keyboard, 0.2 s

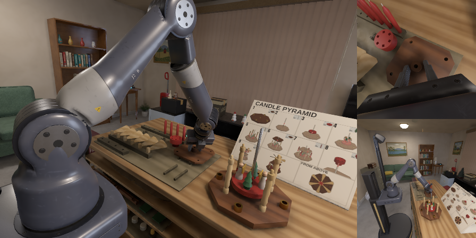R 100 361 732, -8 82 57, 99 0 13, 38. Base. Camera 1287, 2 30 95, 100 -7 0

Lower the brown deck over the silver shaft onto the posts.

> x21
